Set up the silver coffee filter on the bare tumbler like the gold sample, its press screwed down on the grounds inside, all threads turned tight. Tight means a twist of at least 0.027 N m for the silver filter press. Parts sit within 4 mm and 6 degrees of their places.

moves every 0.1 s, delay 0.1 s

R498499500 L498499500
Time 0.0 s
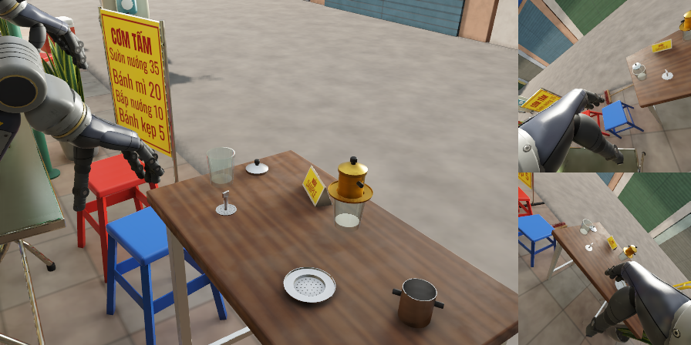C528 R443592409500600500562499578096t515488623i521606624m504606625r487607622l472604602e387603386 L394571494501600500438500422096t515512623i521394624m504394625r487393622l472396602e340586460

B502498499
B509493497
R500500500 L500500500 B517485494
B526478491
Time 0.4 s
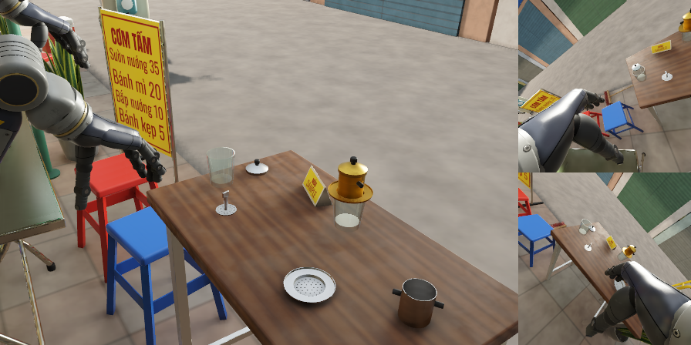C528 R445592409501600500563499578096t515488623i521606624m504606625r487607622l472604602e388603386 L397571494501600500437500422096t515512623i521394624m504394625r487393622l472396602e342585460

B533472488
B539466486
B544461484
B547459483
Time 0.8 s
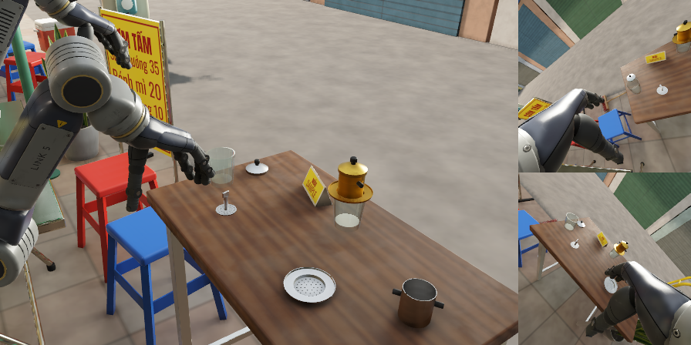C528 R466592408501600500566500575096t515488623i521606624m504606625r487607622l472604602e406603387 L421571495501600500434500425096t515512623i521394624m504394625r487393622l472396602e362585463

B549458482
B549457482
R498499499 B549457482
B546460483
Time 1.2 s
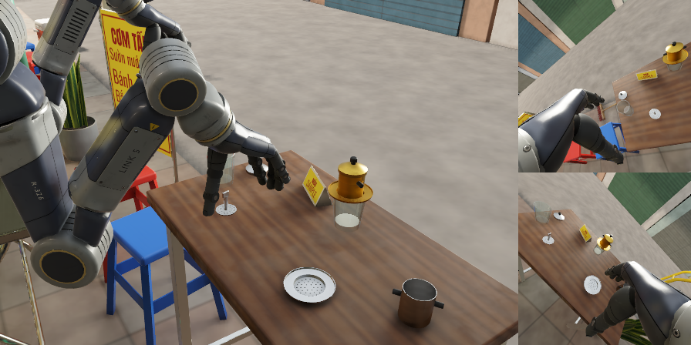C528 R495592405500600500570500572096t515488623i521606624m504606625r487607622l472604602e433603387 L455571494500600500430500428096t515512623i521394624m504394625r487393622l472396602e393585465

B542464485
B536469487
B530474489
B522481491
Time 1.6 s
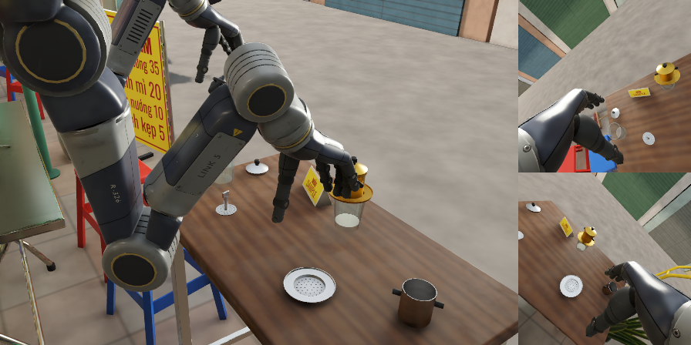C528 R518593401500600500573500568096t515488623i521606624m504606625r487607622l472604602e456603386 L482572492500600500427500432096t515512623i521394624m504394625r487393622l472396602e420585466

B514488495
hold
hold
hold
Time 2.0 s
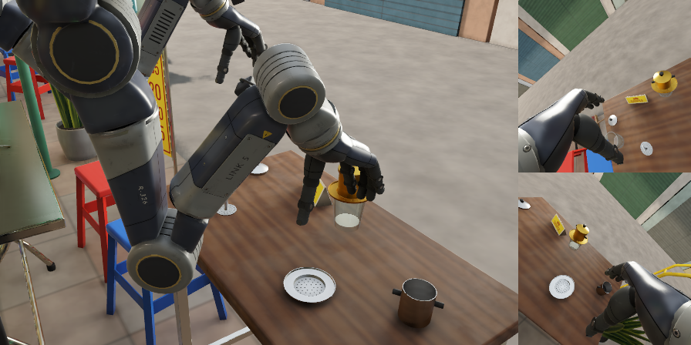C528 R524593400500600500574500568096t515488623i521606624m504606625r487607622l472604602e465604385 L490571491500600500426500432096t515512623i521394624m504394625r487393622l472396602e430586466

hold
hold
hold
hold
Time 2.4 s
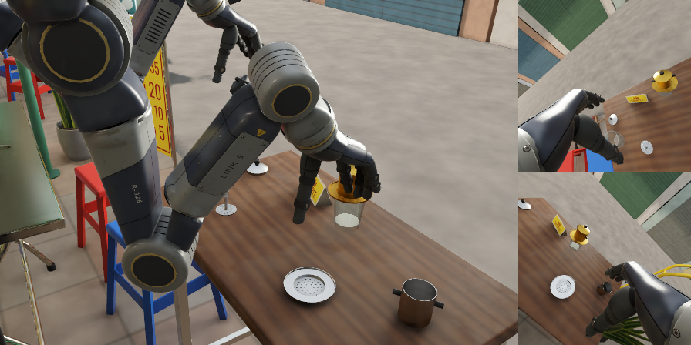C528 R524592400500600500574500568096t515488623i521606624m504606625r487607622l472604602e465603385 L489571491500600500426500432096t515512623i521394624m504394625r487393622l472396602e430585466

hold
hold
hold
hold
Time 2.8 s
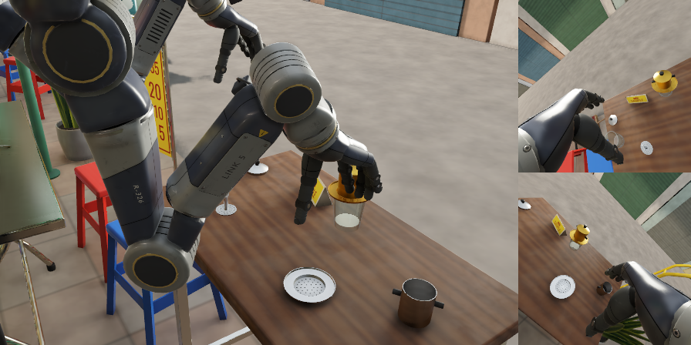C528 R524592400500600500574499568096t515488623i521606624m504606625r487607622l472604602e465603385 L489571491500600500426500432096t515512623i521394624m504394625r487393622l472396602e430585466

R499504500e501504500 L499504500e500504500
R499511500e501512500 L499511500e500511500
R499518500e500518500 L499519500e500519500
R499524500e496521499 L498524500e498523500
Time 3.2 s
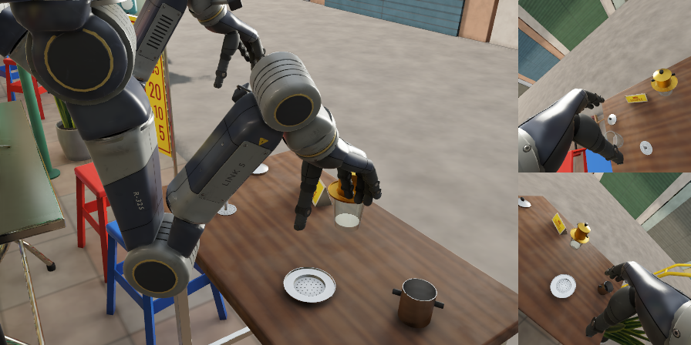C528 R524596400500600500574500568096t515488623i521606624m504606625r487607622l472604602e464606385 L489575491500600500426500432096t515512623i521394624m504394625r487393622l472396602e430588466

R498525500e494522499 L498525500e497524500
R498522500e497521500 L498522500e498522500
R499519500e501520501 L498519500e500520500
R499519500e501520500 L499519500e500520500
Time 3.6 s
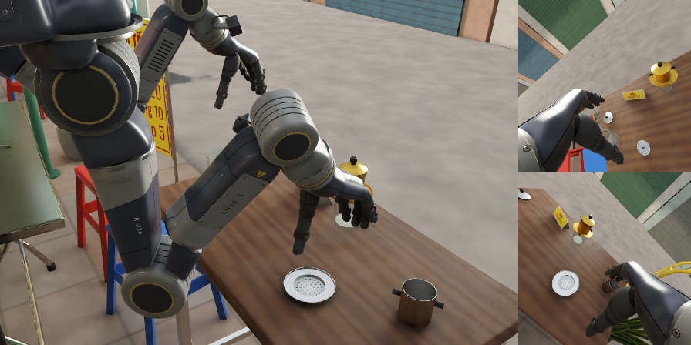C528 R524607400500600500574500568096t515488623i521606624m504606625r487607622l472604602e463615385 L489586491500600500426500432096t515512623i521394624m504394625r487393622l472396602e429598465

R499518500e501520500 L499519500e501519500
R498518500e501520500 L499519500e501519501
R498515500e506519501 L498515500e503517501
R498508500e508514502 L498508500e505511501
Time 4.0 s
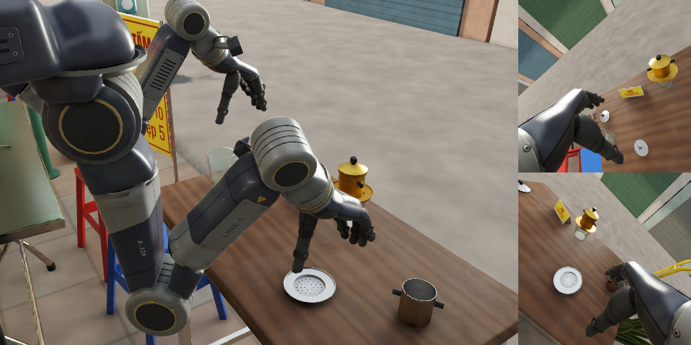C528 R524615400500600500574500568096t515488623i521606624m504606625r487607622l472604602e463624385 L489594491500600500426500432096t515512623i521394624m504394625r487393622l472396602e429607465

hold
hold
hold
hold
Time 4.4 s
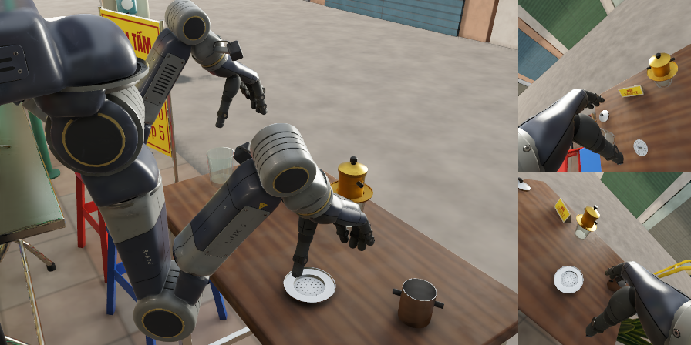C528 R524616400500600500574499568096t515488623i521606624m504606625r487607622l472604602e465627386 L489595491500600500426500432096t515512623i521394624m504394625r487393622l472396602e430609466

R499501501 L498500501
R499503504500498500500 L495499506
R498506509500496500500 L491498513500501500500
R496512518500494499500 L484497524500503500500
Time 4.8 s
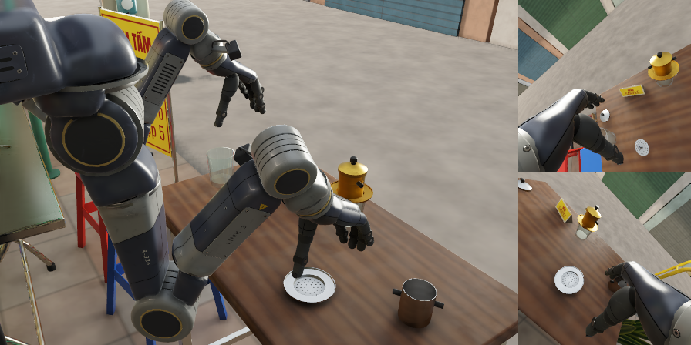C528 R524617401500600500572500569096t515488623i521606624m504606625r487607622l472604602e464628385 L488595493500600500426500433096t515512623i521394624m504394625r487393622l472396602e430609466

R495518525501491499500 L478497534500504500500
R495525530501488499500 L473496542500504499500
R495530533501486499500 L472496546500504500500
R496531529501487499500 L471496547500504500500
